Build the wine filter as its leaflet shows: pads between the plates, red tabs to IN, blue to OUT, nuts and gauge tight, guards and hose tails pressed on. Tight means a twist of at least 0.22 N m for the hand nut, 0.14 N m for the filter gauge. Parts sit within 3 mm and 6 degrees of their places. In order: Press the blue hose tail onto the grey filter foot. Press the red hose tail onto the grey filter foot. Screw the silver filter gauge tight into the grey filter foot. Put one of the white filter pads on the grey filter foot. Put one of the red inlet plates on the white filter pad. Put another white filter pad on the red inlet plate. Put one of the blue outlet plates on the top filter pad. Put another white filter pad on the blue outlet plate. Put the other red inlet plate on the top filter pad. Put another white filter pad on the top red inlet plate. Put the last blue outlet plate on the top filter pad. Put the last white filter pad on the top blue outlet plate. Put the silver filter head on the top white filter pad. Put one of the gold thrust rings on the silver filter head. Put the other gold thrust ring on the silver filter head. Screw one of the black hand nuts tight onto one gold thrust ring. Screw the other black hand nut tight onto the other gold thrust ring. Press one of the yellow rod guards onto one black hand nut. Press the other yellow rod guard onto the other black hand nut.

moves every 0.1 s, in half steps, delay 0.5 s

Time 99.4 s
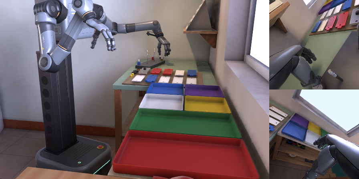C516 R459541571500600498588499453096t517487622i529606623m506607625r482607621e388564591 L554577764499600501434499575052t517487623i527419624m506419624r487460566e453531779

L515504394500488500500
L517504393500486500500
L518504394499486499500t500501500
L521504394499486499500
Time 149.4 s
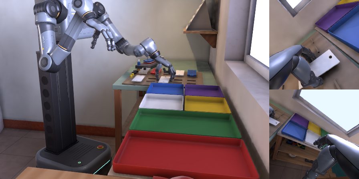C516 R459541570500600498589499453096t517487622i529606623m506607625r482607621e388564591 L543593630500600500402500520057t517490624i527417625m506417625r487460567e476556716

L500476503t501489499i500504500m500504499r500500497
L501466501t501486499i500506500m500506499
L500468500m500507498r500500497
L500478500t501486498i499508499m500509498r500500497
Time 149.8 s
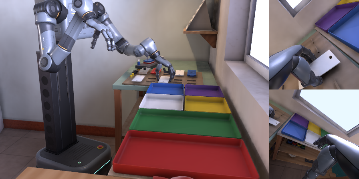C516 R459541570500600498588499453096t517487622i529606623m506607625r482607621e388564591 L543593630500600500402500520054t517490624i527420625m506420625r487460567e476556716

Lr500500497
Lr500500497
Lm500508499r500500497
L501498501
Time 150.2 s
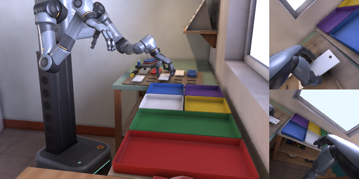C516 R459541570500600498588499453096t517487622i529606623m506607625r482607621e388564591 L543587630500600499402500520052t517488624i527420625m506420625r487460564e477555716

L500484514t501486499r500499497
L498468532500502500500
L496460559500506500500e500496555
L497462581501508501500m500507498r500499499
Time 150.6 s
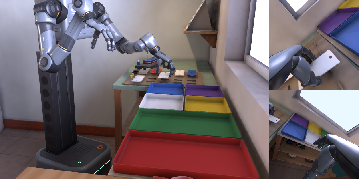C516 R459541570500600498588499453096t517487622i529606623m506607625r482607621e388564591 L543586630499600500402500520051t517488623i527420625m506420625r487460560e477555716

L498468596500510503500
L499474606500512503500
L502480609501512501500
L503484608501510501500
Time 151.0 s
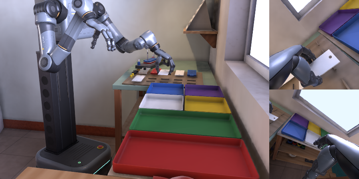C516 R459541570500600498588499453096t517487622i529606623m506607625r482607621e388564591 L543581637500600500403500522051t517488624i527421625m506421625r487459557e477555723

L503486608501510501500
L500484610501510501500
L499482609501510501500e457468582
L499482609500508503500
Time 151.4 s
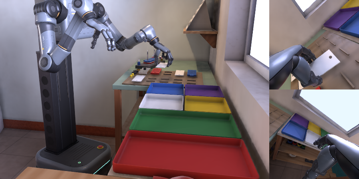C516 R459541570500600498589499453096t517487622i529606623m506607625r482607621e388564591 L542575659499600500405499530051t517488624i527421625m506421625r487458557e472554741

L497480610500506500500
L495480610500506500500
L490482609500506500500
L487482609500504500500
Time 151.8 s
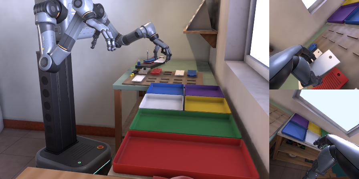C516 R459541570500600498589499453096t517487622i529606623m506607625r482607621e388564591 L542572682498600500407498537051t517488624i527421625m506421625r487458557e463549759

L483480607500504500500
L480478607500504500500
L479476606501504499500
L479476606
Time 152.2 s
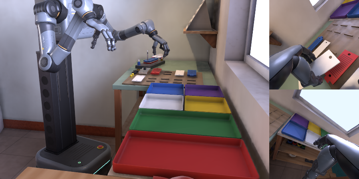C516 R459541570500600498589499453096t517487622i529606623m506607625r482607621e388564591 L541568706498600500409499542051t517488624i527421625m506421625r487458557e451542772

L478478601501502501500
L476482597500504500500
L477492589
L478500576
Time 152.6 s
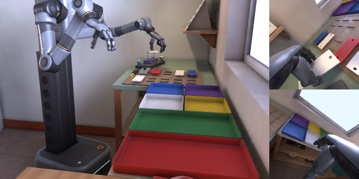C516 R459541570500600498589499453096t517487622i529606623m506607625r482607621e388564591 L537563729499600499411500545051t517488624i527421625m506421625r487458557e437538779

L486512552
L494520531501502501500
L500520514
L500514503
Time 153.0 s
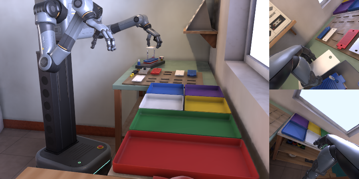C516 R459541571500600498589499453096t517487622i529606623m506607625r482607621e388564591 L531559752500600499412501547051t517488624i527421625m506421625r487458557e426536781

hold
L499502499
hold
L500502500
